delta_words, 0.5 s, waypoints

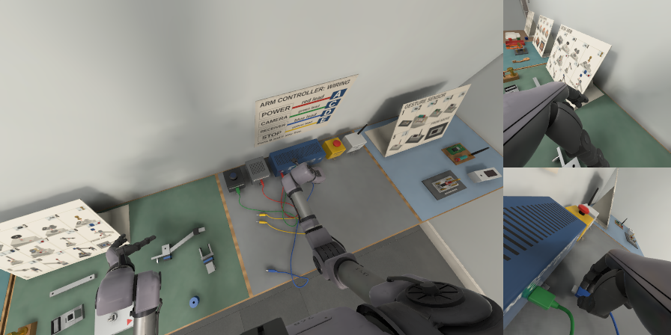R 307 822 324, 2 100 4, 95 -3 33, 12, tips 14 32 124, 21 58 125, 5 58 125, -12 42 56, -28 39 51. L -416 663 22, 11 79 60, 99 -15 2, 96, tips 15 12 123, 26 -105 124, 5 -106 125, -16 -106 122, -40 -102 103. Base. Head -18 65. Camera 1656, 0 91 42, 100 0 0

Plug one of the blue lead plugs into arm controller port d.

R left 9 up 17 away 27 tipaway 2 ccw 1 close 11t503524491i499488495m500491495r500499500l500500500 L right 0t500500500 B500500500
